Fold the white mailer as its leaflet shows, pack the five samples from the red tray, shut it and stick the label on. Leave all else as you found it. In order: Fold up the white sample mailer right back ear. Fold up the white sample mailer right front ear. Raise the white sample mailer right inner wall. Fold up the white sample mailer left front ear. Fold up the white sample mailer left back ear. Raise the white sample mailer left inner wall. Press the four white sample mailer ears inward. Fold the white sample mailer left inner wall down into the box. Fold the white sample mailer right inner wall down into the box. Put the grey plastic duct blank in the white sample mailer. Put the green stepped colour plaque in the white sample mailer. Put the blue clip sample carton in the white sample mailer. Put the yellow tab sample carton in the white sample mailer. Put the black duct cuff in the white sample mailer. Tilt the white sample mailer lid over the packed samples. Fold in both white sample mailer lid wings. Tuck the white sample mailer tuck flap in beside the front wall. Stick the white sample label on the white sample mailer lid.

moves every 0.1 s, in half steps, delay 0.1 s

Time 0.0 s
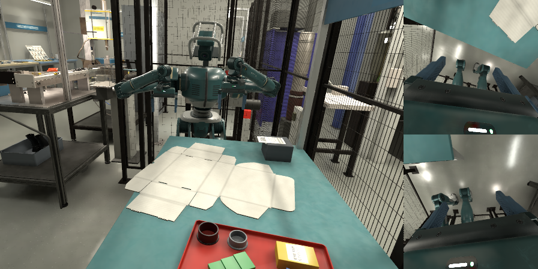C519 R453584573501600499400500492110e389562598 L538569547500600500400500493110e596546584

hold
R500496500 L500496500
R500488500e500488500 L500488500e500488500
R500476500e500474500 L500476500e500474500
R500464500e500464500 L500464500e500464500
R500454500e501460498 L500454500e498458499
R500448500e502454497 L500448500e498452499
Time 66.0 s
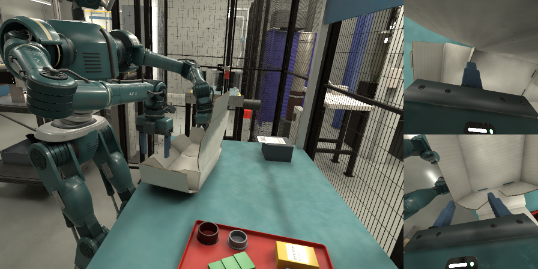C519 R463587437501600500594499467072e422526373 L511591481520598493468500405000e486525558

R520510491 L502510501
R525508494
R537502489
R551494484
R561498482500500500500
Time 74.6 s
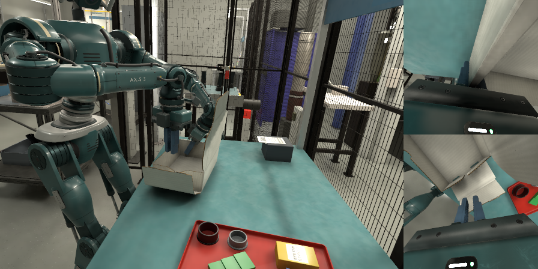C519 R480572415500600500580500440008e419518369 L488605487455589512472499404010e484535547

R488502480500538500500
R486502482500538500500
R486502482500538500500
R486502482502538501500
R486502482502538501500
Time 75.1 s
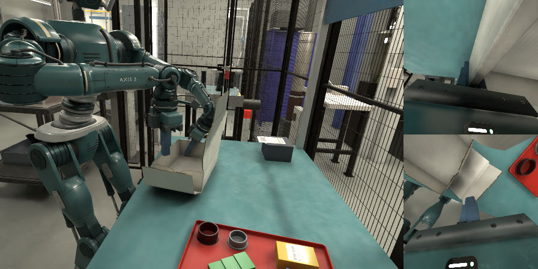C519 R476572410501600500552500414000e413517365 L488605487455589512472499404010e484535547

R486502482499538502500
R486502482499538502500
R486502482500538500500
R486502482500538500500
R486502482500538500500
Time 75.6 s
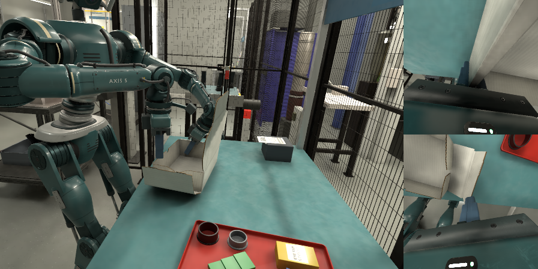C519 R473573405500600500523500403000e409518363 L488605487455589512472499404010e484535547

R486500482500538500500
R486502482500538500500
R486504482500538500500
R483510479500534500500
R481522475500530500500
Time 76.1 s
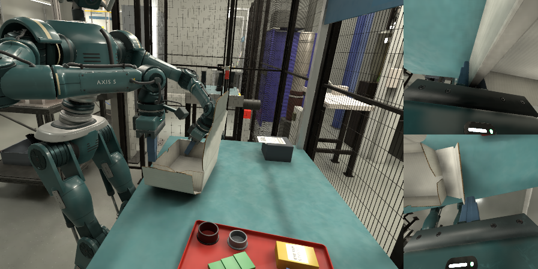C519 R469573400501600500485500401000e403518360 L488605487455589512472499404010e484535547

R485554478500518500500e479510494
R488580486
R500576516
R511548547
R517510565
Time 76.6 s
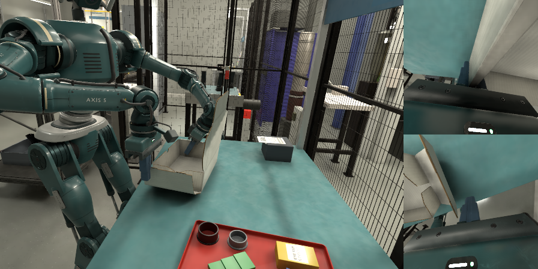C519 R466587398500600500475500403000e400522360 L488605487455589512472499404010e484535547

R518482568500500500514
R517468565500500500512
R516472564500500500521
R516482561
R517494562502500501521e546502532
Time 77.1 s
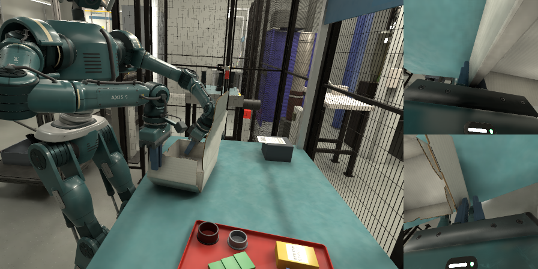C519 R470584414500600500475500403015e412524366 L488605487455589512472499404010e484535547

R516508561e545504533
R515520555500500500515
R512528543
R508530532500500503511
R505534517503500512500
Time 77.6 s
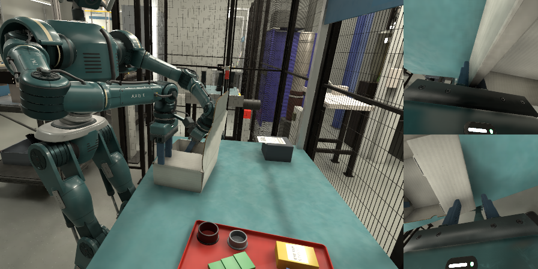C519 R474587429500600500475500403052e423527375 L488605487455589512472499404010e484535547

R503538510505500522492
R501540506508500529500
R500540503508500532487
R499538502508500529500
R496534499508500529489
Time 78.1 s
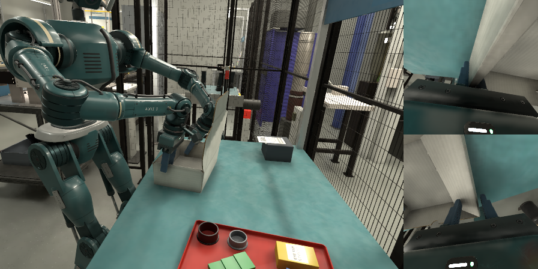C519 R475596432478597506475500403037e429532382 L488605487455589512472499404010e484535547

R494526495506500528500
R492520497507500526491
R488520493505500522500
R485522493504500518490
R485522493501498511490
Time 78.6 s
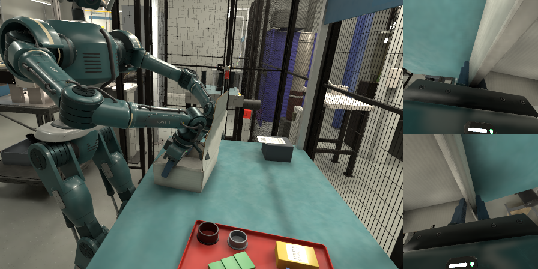C519 R474600431457590512474501403020e432535388 L488605487455589513472499404010e484535547

R487524494502498507491
R488530496
R487536500499500504500
R489536501
R492536501
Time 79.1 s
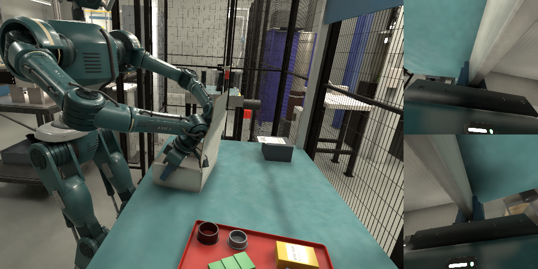C519 R472603430453588512474500403009e432537389 L488605487455589513471499404010e484535547

R492536501
R490538500
R489540501
R486540502
R486540502
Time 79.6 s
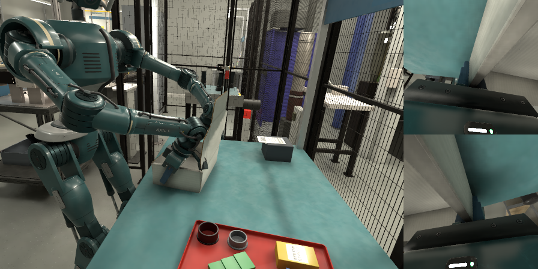C519 R472605430457589511475500403010e432538389 L487605487455589513472499404010e484535546

hold
hold
hold
R483536502504500514496
R483530502504500514509
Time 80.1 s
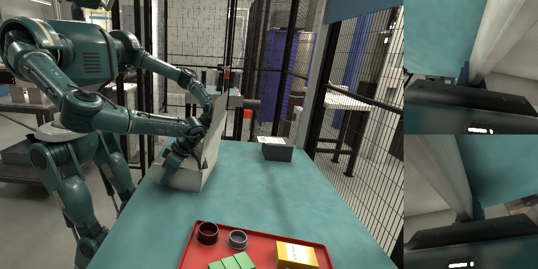C519 R473606429458590511475500403009e431538389 L487605487455589513472499404010e484535546

R488510503504500511500e503500505 L493502502503496502500
R489488504503500510530 L488498503502494501530
R490482503 L489494501
R494484501
R500490500 L500494500
